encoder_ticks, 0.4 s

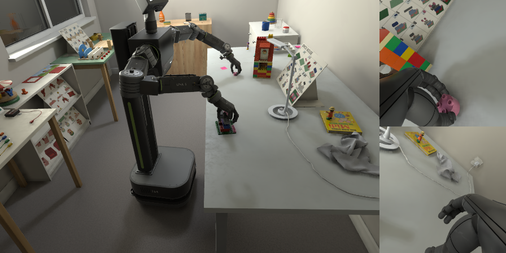R joints 112 84 -121 115 64 -51 43, 490 -380 912, 0 0 -100, 100 -3 0, 48, tips 13 9 105, 20 70 105, 6 70 105, -8 34 56, -18 33 50. L joints 74 75 -110 60 148 -34 -70, 487 557 760, 0 0 -100, -93 36 0, 25, tips 13 -22 104, 20 -59 105, 5 -59 105, -8 -33 52, -17 -33 47. Torso joints 669. Base. Camera 554 -1363 1527, -20 81 -55, 98 20 -6
3323,3001,670,3357,2772,1467,2541,48,13,9,105,20,70,105,6,70,105,-8,34,56,-18,33,50,2886,2896,797,2733,3730,1662,1251,25,13,-22,104,20,-59,105,5,-59,105,-8,-33,52,-17,-33,47,669,0,0,2048

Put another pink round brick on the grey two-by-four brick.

3323,3002,670,3358,2772,1467,2541,48,13,9,104,20,70,105,5,70,105,-8,34,56,-18,33,50,2915,2913,791,2755,3692,1653,1284,10,14,-33,101,19,-54,104,5,-54,103,-8,-33,49,-18,-34,44,669,0,0,2048
